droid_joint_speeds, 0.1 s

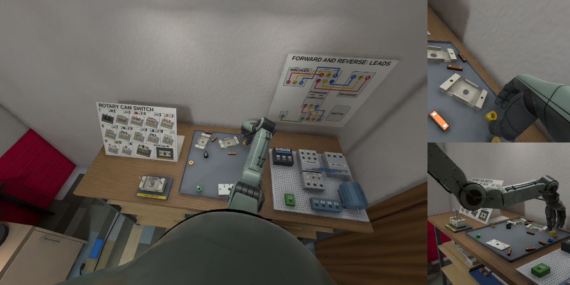R joints 10 33 65 20 -67 -35, 771 -36 33, 0 0 -100, 93 38 0, 39, tips 19 27 148, 27 85 150, 5 85 150, -16 86 146. Torso joints 725. Base. Camera 103 15 833, 60 13 -79, 21 -98 0

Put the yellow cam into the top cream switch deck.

[0.00, -0.01, -0.05, 0.01, 0.06, -0.03, 0.66, 0.000, 0.000, 0.000, 0.000, 0.000, 0.000, 0.000, 0.000, 0.000, 0.000, 0.000, 0.000, 0.000, 0.000, 0.000, 0.00]
